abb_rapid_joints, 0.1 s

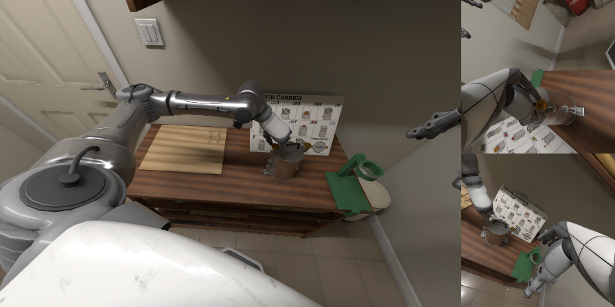R joints 58 82 -20 126 -93 89 -137, 463 -252 422, 0 0 -100, 97 25 0, 104, tips 9 -10 133, 25 112 135, 7 113 135, -11 113 131. L joints 60 52 -60 123 79 -53 -33, 569 45 202, 33 -9 -94, 26 97 0, 12, tips 15 -31 134, 17 -70 136, 7 -48 69, -11 -46 62. Torso joints 727. Base. Head 25 51. Camera 124 31 659, 57 27 -78, 43 -90 0
T_ROB_R: MoveAbsJ [58.3,81.8,-19.8,126.2,-92.5,89.3,-136.6], vmax, fine, tool0;
T_ROB_R: g_MoveTo 103.7;
T_ROB_R: Set_thumb [8.8,-9.9,133.1];
T_ROB_R: Set_index [24.9,112.3,134.9];
T_ROB_R: Set_middle [6.5,112.7,135.3];
T_ROB_R: Set_ring [-11.4,113.1,131.3];
T_ROB_L: MoveAbsJ [60.2,52.5,-60.4,122.5,79.4,-53.1,-33.4], vmax, fine, tool0;
T_ROB_L: g_MoveTo 12.1;
T_ROB_L: Set_thumb [15.3,-30.9,134.3];
T_ROB_L: Set_index [16.9,-70.3,135.7];
T_ROB_L: Set_middle [7.1,-48.1,69.3];
T_ROB_L: Set_ring [-10.7,-45.9,61.6];
Set_torso [726.7];
Set_base [0.0,0.0,0.0];
Set_head [25.2,51.0];

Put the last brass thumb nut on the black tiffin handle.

T_ROB_R: Set_index [24.9,112.2,134.9];
T_ROB_R: Set_ring [-11.4,113.0,131.4];
T_ROB_L: MoveAbsJ [60.2,52.6,-60.3,122.6,79.5,-53.1,-33.5], vmax, fine, tool0;
T_ROB_L: g_MoveTo 0.0;
T_ROB_L: Set_thumb [16.3,-37.0,133.1];
T_ROB_L: Set_index [17.6,-63.8,134.3];
T_ROB_L: Set_middle [7.4,-47.7,69.7];
T_ROB_L: Set_ring [-10.7,-45.9,62.2];
Set_base [0.3,-0.1,0.0];
